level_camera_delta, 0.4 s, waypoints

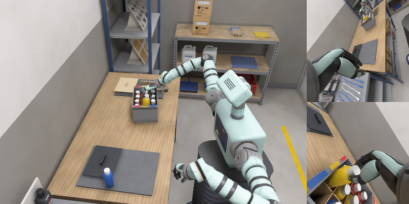R -63 1085 1527, -30 95 8, -95 -28 -17, 25, tips 13 15 104, 18 54 105, 4 53 105. L 110 966 730, -5 100 3, 60 6 -80, 12, tips 12 -27 105, 17 -52 105, 4 -51 106. Base. Camera 1307, -1 60 80, 100 1 0

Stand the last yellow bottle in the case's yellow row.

R486554499505500490485t502517496i499489497m500495498 L499500500500500500499t500500500i500500500m500500500 B500500500
